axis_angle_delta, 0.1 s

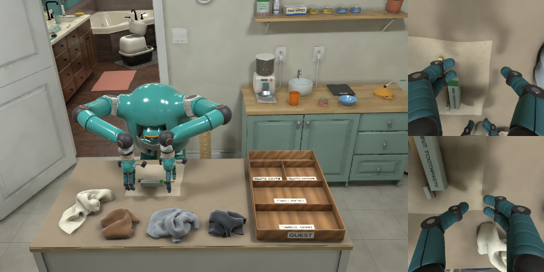R 574 -14 854, 0 0 -100, 100 3 0, 25, tips 0 -21 145, 12 20 147, -12 20 147. L 550 164 855, 0 0 -100, 100 4 0, 79, tips 0 53 146, 12 -44 147, -12 -43 147. Base. Camera 1940 464 1878, -87 -9 -48, -8 100 -3

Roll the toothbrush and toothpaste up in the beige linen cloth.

right position: 0.0 0.0 -0.7; gripper: 2.4; thumb: 0.0 0.0 0.0; index: 0.0 0.1 0.0; middle: 0.0 0.1 0.0
left position: 0.7 0.1 -0.7; rotation: 0.17 -0.96 -0.20 0.1; gripper: 6.1; thumb: 0.0 -0.9 0.0; index: 0.0 1.2 0.0; middle: 0.0 1.2 0.0
